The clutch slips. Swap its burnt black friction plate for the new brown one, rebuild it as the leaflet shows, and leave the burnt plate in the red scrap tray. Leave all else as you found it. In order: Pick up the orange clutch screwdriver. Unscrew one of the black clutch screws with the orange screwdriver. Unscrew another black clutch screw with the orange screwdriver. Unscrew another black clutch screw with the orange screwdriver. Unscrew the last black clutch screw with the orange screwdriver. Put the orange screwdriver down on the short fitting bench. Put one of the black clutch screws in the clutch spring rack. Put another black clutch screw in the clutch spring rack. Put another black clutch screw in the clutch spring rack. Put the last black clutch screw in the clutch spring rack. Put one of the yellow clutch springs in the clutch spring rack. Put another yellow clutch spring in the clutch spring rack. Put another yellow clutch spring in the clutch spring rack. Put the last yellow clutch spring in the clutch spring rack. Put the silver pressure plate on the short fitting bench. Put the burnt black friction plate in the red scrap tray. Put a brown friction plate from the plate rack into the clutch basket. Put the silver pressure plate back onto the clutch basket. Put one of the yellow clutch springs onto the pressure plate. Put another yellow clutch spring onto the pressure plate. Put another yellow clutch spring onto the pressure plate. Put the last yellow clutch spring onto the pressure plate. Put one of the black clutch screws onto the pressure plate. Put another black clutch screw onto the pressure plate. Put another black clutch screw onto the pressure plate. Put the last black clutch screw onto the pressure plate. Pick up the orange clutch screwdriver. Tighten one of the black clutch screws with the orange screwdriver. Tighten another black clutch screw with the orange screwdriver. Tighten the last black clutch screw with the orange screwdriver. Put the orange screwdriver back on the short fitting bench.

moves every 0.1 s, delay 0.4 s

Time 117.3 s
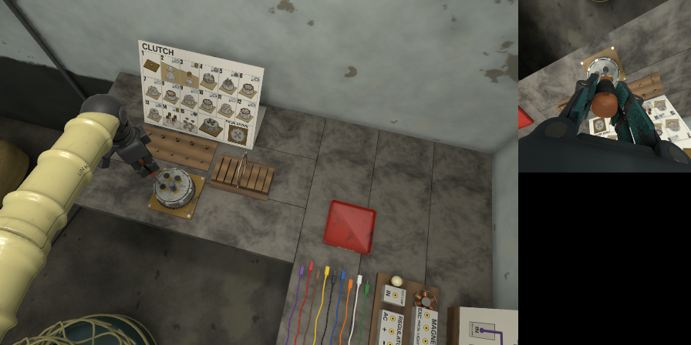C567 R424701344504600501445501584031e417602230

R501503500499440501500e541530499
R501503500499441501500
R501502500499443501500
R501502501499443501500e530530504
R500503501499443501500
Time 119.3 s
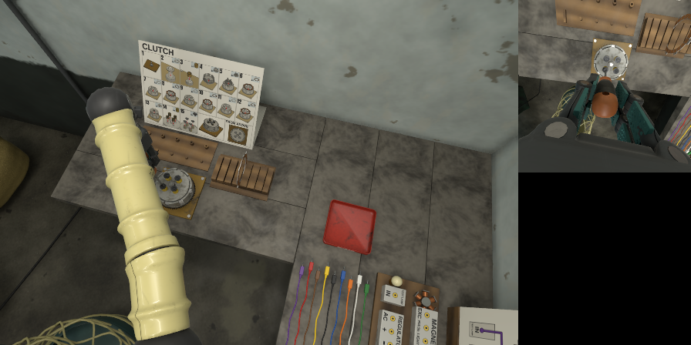C567 R424699344498600497587500451031e465641232

R500499500500556499500
R500499500500556499500e482478494
R500499500500555500500
R500499500500555500500
R500498500500555499500e475476497
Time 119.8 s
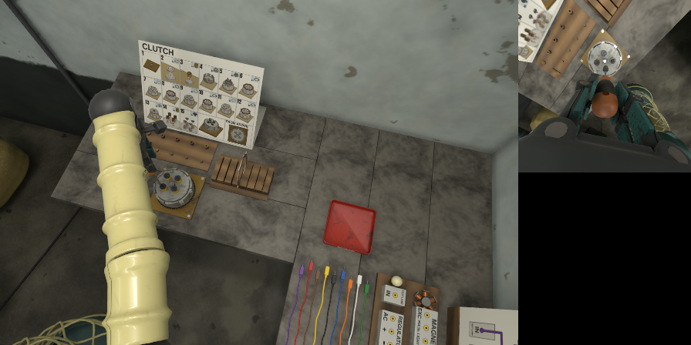C567 R424699344496600500514500401031e459631229

R499498499500556499500
R500499499500558500500
R501500499500558500500e464476501
R500499499500558499500
R500499499500558499500e459478505
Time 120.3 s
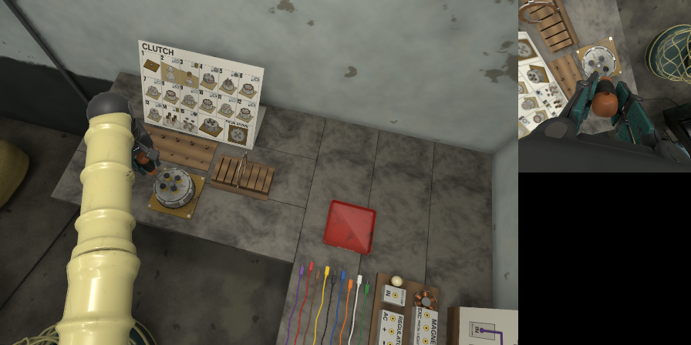C567 R425699345498600502421500438031e447618227

R499498499500558499500
R499500499500558500500
R499500500500558500500e454486511
R499499500500558499500
R500499500500558499500
